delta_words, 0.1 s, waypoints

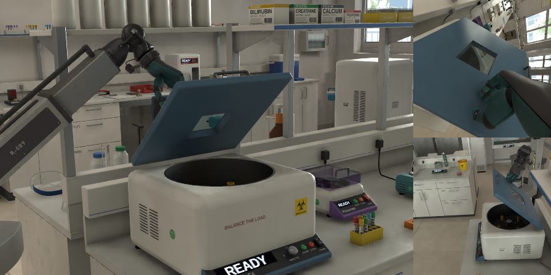R -107 210 1562, 8 84 -54, 90 17 39, 26, tips 15 27 122, 21 68 123, 4 67 122, -13 67 119, -28 71 108. Camera 1585, 0 19 98, 100 2 0

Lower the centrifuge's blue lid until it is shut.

R right 20 down 42 near 30 tipaway 6 cw 5t501501501i500500499m500501500r499503501l500501500
